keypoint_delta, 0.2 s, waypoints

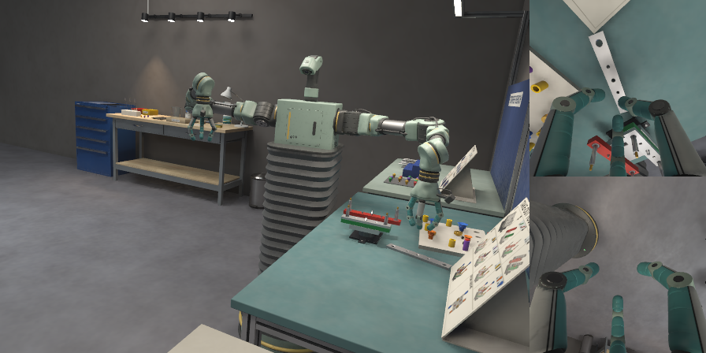R -268 243 1746, 0 100 0, -94 0 35, 63, tips 0 -39 147, 34 20 147, -34 20 147. L 538 400 1191, 0 100 -1, -56 -1 -83, 30, tips 0 9 144, 26 -15 147, -26 -15 147. Base. Camera 513, 2 23 97, 100 -7 0

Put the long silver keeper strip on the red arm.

R500500499496500502504500499t500499500i500500500m500500500 L502503500497499497502499504t500509501i500500500m500500500 B500500500
